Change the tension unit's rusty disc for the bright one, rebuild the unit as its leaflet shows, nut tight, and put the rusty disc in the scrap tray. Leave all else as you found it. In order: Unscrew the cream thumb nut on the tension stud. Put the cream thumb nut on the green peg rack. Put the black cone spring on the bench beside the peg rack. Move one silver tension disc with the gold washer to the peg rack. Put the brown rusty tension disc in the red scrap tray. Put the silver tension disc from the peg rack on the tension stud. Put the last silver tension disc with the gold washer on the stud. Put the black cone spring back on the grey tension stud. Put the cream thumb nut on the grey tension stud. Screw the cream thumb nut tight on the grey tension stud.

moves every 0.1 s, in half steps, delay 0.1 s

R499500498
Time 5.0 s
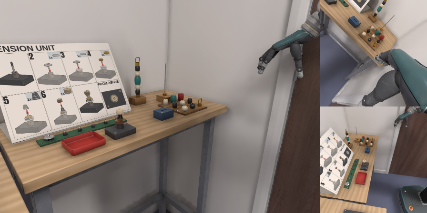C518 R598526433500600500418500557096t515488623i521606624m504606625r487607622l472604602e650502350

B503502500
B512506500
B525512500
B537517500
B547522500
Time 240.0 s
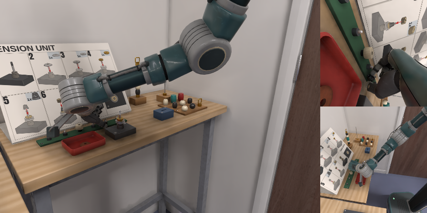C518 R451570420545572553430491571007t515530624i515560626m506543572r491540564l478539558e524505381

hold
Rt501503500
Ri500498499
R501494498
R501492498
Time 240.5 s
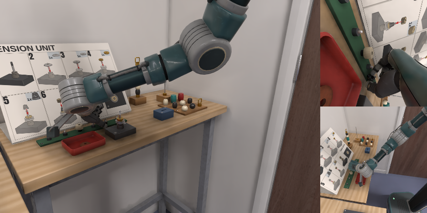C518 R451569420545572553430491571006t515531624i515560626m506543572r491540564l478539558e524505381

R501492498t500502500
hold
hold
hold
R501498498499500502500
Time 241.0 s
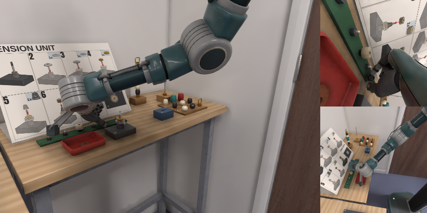C518 R451568420545572553430491571007t515530625i516560625m506543572r491540564l478539558e524504382

R501496498495500505500e508496512
R504492499489500511500
R504488499482498517500
R508486498477498521500
R508486498475498523500
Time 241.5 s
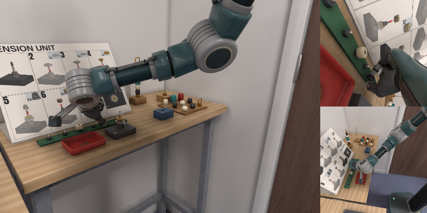C518 R451567420538580546431492572007t515530625i516560625m506543572r491540564l478539558e529504385

R506484500475500523500
R507486502475500523500
R507486502474498526500
R509488502474498526500
R509486502474498526500
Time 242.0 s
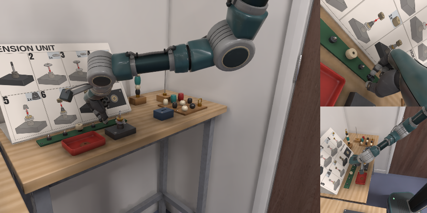C518 R452565420519595527431493572007t515530625i516560625m506543572r491540564l478539558e541504390

R509488502475500523500
R507488502477500523500e539486520
R504488501479500520500
R502490499483498515500
R501494498490500509500
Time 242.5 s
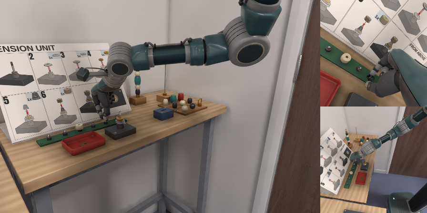C518 R453562420500600507432495573007t515530625i516560625m506543572r491540564l478539558e552501395

R499498496495500505500
R501498498
hold
hold
hold
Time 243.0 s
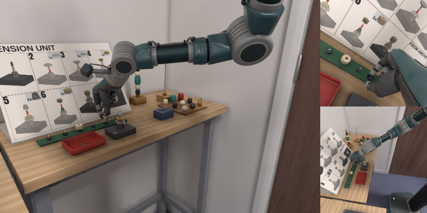C518 R453562420497600503432495573007t515530625i516560625m506543572r491540564l478539558e554501395

R501496498499500502500
R503490497494498508500
R509482495485498514500
R513476496481498522500
R516470498476498525500
R516466498475498528500
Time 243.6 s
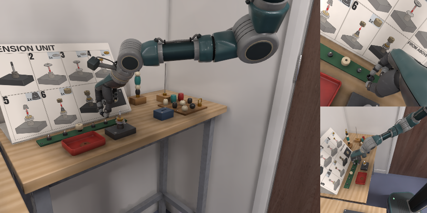C518 R454559420488599495432495573007t515530625i516560625m506543572r491540564l478539558e559499397

R518466497473498528500
R519470495473498528500
R525478491473496530500
R528488488473496530500
R530496488473496528500
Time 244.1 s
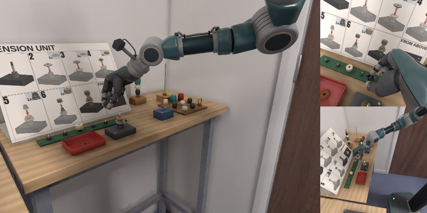C518 R458551418465590472431496572007t515530625i516560625m506543572r491540564l478539558e572493401

R528498488475498528500
R524500489479498522500
R518500489484498517500
R511496487486498516500
R514498490487500514500e474422563
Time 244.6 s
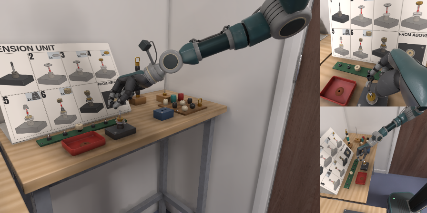C518 R463550416449573455430495572007t515530625i516560625m506543572r491540564l478539558e579483407

R522500496486500516500e467420559
R527502492483500519500
R524504483479496520500
R522510481480498518500
R513508486483498515500
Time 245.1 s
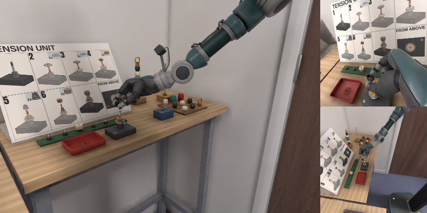C518 R468550414439558446431495572006t515530625i516560625m506543572r491540564l478539558e573469418

R507508488489498511500
R502504493
hold
R501500496500500500500
hold
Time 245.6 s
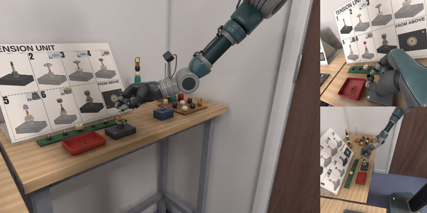C518 R469551412435548440430495572006t515530625i516560625m506543572r491540564l478539558e571471417

hold
R499500498
R500502500499500498500
R500502500496500495500
R502502499494500493500
R501502498496500493500
R501504498
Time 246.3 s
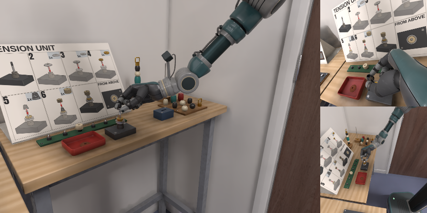C518 R469552413437548439430499572006t515530625i516560625m506543572r491540564l478539558e570470418

R499502496499500498500
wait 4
R501498496
hold
R501500496
R501502496
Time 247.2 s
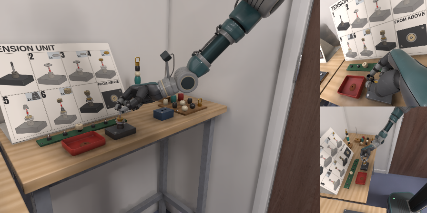C518 R469553413438548439430501572006t515530625i516560625m506543572r491540564l478539558e570470418

R501504496
R501504496
R499504496
R499506496
R501506498
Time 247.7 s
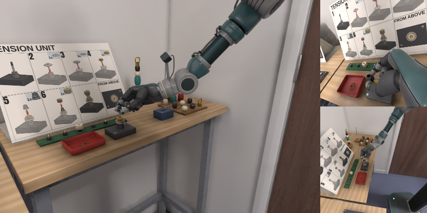C518 R469554412438548439430501572006t515530625i516560625m506543572r491540564l478539558e569471418

R501506498
hold
hold
hold
hold
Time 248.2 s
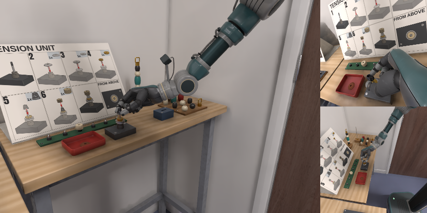C518 R469555413438548439430501572006t515530625i516560625m506543572r491540564l478539558e569471418

R501502496
R501506496
R501508496
R501508496
R501508498
R501506498
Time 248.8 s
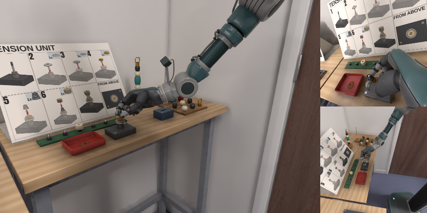C518 R469557412438548439430501572006t515531625i516560625m506543572r491540564l478539558e568473417

R501504498
Re491498505
R499500496
hold
hold
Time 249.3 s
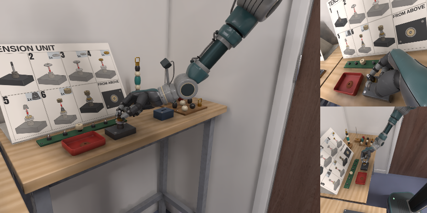C518 R469558412438548439430501572006t515531625i516560625m506543572r491540564l478539558e567473417

hold
Ri500499500
Rt500499500i500499500
Ri500501500
Rt500498500i500502500
Rt500498500i500503500
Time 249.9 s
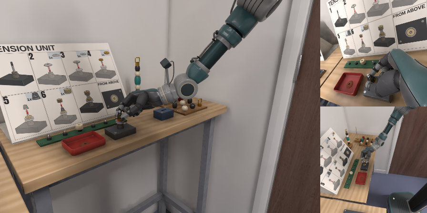C518 R469558412438548439430501572007t515530625i516560625m506543572r491540564l478539558e567473417

Rt500497500i499504500
Rt500492500i499509500m500500501r500500501l500500501
Ri499509500m500500502
Ri500507500r500500502l500500502
Rm500500502
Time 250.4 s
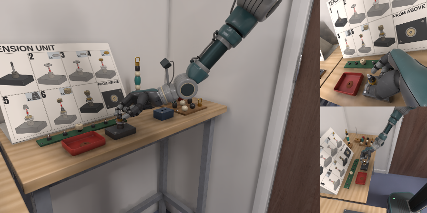C518 R469558412438548439430501572018t515523625i515569625m506543572r491540565l478539558e567473417

hold
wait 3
R501492496
R501484496503500497500
R499472496506500492500
R495464495511500489500
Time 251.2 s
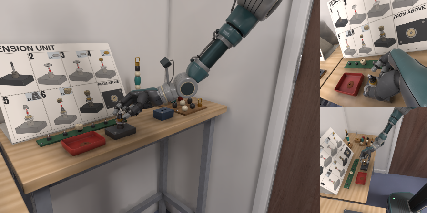C518 R469557412438549439430501572022t515521625i515572625m507543574r491540566l478539560e568472418

R484462496517500485500
R478468494520500482500
R473478491518500483500
R476486490514498484500
R481490491511498487500
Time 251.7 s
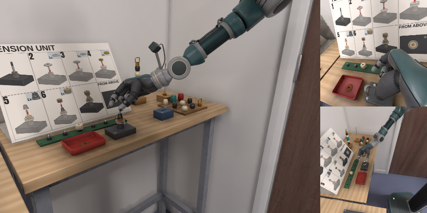C518 R465550412445564447431501572022t515521625i515572625m507543574r491540566l478539560e574471416

R481490497513500488500
R472492497519500484500e499566451
R464494498523502477500
R455498494526502474500
R449504496528502474500
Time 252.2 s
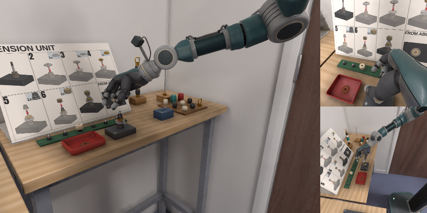C518 R460549412456578455430501571022t515521625i515572625m507543574r491540566l478539560e577488404

R442512493527500472500
R440516494527500472500
R440518492527500472500
R443518491527500472500
R449518489526500474500
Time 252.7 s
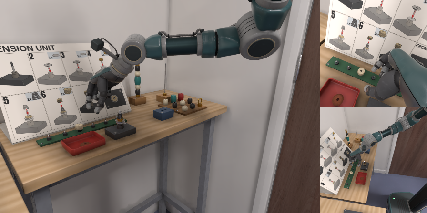C518 R447553412477594476431501572022t515521625i515572625m507543574r491540566l478539560e558498398

R456522491525500477500
R467526493520500482500
R478528494517500485500
R488528495513500488500
R493526496510500491500
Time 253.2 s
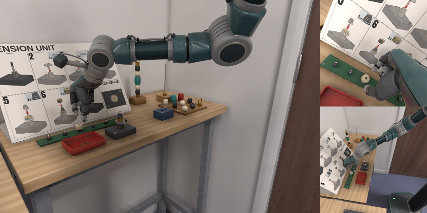C518 R437559411495600494431501572022t515521625i515572625m507543574r491540566l478539560e540501394

R495520497507498494500
R497514497
R499506498501500498500
hold
hold
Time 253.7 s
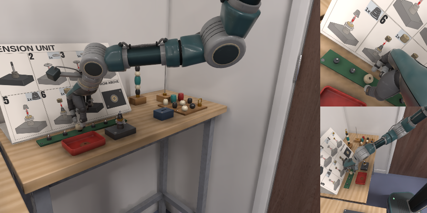C518 R436564411500600499430501572022t515521625i515572625m507543574r491540566l478539560e536502391

R499502498
R498508501
R498512501
R500512500
R502510499
